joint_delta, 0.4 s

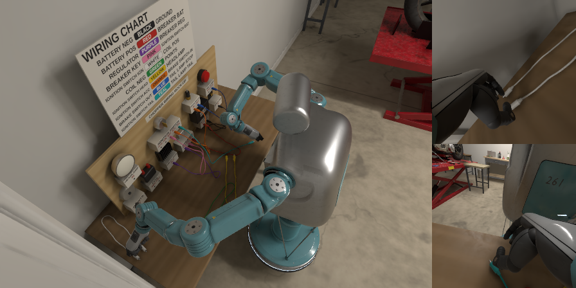R joints 109 21 -114 108 -53 92 102, 317 -160 886, -4 -52 -86, -98 20 -8, 11, tips 17 28 107, 17 66 108, 6 44 74. L joints 111 65 -124 78 -118 74 -76, 514 592 835, -5 0 -100, -14 -99 0, 10, tips 18 -29 106, 18 -65 108, 6 -44 74. Torso joints 233. Base. Camera 15 678 1927, 35 -52 -78, -87 -49 -6

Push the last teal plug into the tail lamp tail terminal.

R414512487403485499469501t500500500i500500500m499500500 L495497499495501496501499t500500500i500500500m500500500 T502
